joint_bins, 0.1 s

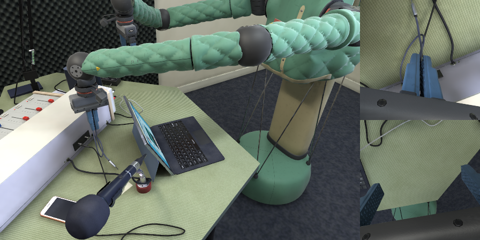R joints 70 42 -52 100 77 -116 50, 808 -259 261, 0 0 -100, 0 -100 0, 110. L joints 96 6 -110 44 100 -82 -50, 1059 34 156, 5 13 -99, 100 6 6, 3. Torso joints 580. Camera 1155 791 725, -39 -69 -61, -87 50 0

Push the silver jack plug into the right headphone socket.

128 128 128 128 128 128 128 255 126 127 130 130 128 130 136 0 128
